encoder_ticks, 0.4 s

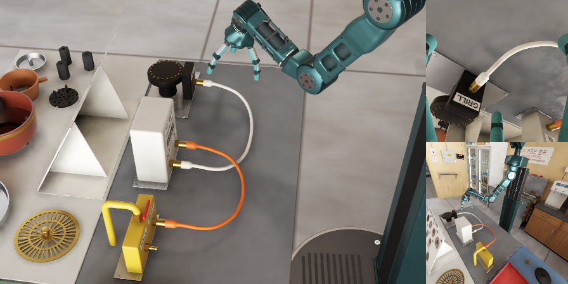R joints 41 25 89 -22 -79 -133, 452 -349 923, 18 1 -98, -5 100 0, 148, tips 0 -84 152, 73 42 152, -73 42 152. Torso joints 733. Base. Camera 363 1191 2070, 8 -72 -69, -100 -8 -3
2509,2336,3062,1795,1144,537,148,0,-84,152,73,42,152,-73,42,152,733,0,0,2048

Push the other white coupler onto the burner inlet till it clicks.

2527,2336,3152,1810,1066,489,148,0,-84,152,73,42,152,-73,42,152,733,0,0,2048
